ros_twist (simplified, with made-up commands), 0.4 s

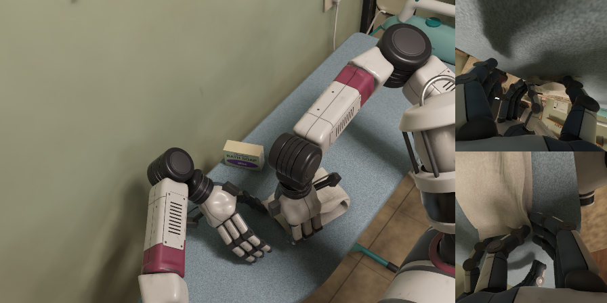R 501 5 917, 0 0 -100, -94 35 0, 3, tips 0 -10 145, 23 8 146, 0 11 147, -23 8 146. L 568 50 909, -64 -30 -70, 59 -78 -20, 110, tips 0 65 145, 23 -63 147, 0 -63 147, -23 -63 147. Camera 191 434 1796, 49 -43 -76, -75 -65 -11

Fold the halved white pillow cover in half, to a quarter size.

right_twist: {linear: {x: -0.016, y: 0.007, z: 0.000}, angular: {x: 0.00, y: 0.00, z: 0.00}}
right_gripper: {position: 0.017}
right_thumb: {thumb_x: 0.000, thumb_y: -0.022, thumb_z: 0.001}
right_index: {index_x: 0.000, index_y: 0.021, index_z: 0.000}
right_middle: {middle_x: 0.000, middle_y: 0.022, middle_z: 0.002}
right_ring: {ring_x: 0.000, ring_y: 0.021, ring_z: 0.000}
left_twist: {linear: {x: 0.000, y: 0.000, z: 0.000}, angular: {x: 0.00, y: 0.00, z: 0.00}}
left_gripper: {position: 0.112}
left_thumb: {thumb_x: 0.000, thumb_y: 0.000, thumb_z: 0.000}
left_index: {index_x: 0.000, index_y: 0.000, index_z: 0.000}
left_middle: {middle_x: 0.000, middle_y: 0.000, middle_z: 0.000}
left_ring: {ring_x: 0.000, ring_y: 0.000, ring_z: 0.000}
